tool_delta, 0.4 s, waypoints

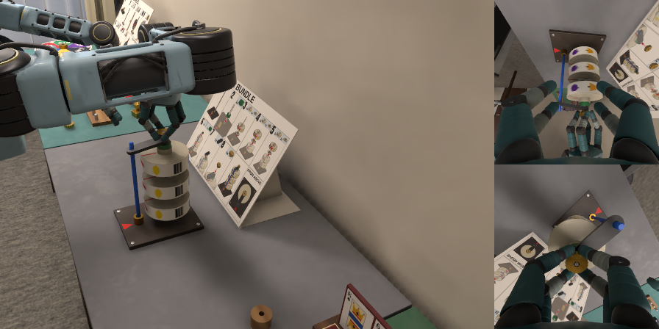R -173 508 931, 0 100 0, -98 0 22, 3, tips 19 -10 130, 19 10 130, -19 10 130, -19 -10 130. L -276 524 1044, 37 73 -58, 84 0 54, 56, tips 18 36 131, 19 -36 131, -19 -35 131, -19 35 131. Base. Camera 768, 3 53 85, 100 -5 0

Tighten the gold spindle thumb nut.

R500500499500500599497t499504499i500493497m500493497r500507497 L500500500500500500501t500500500i500500500m500500500r500500500 B500500500
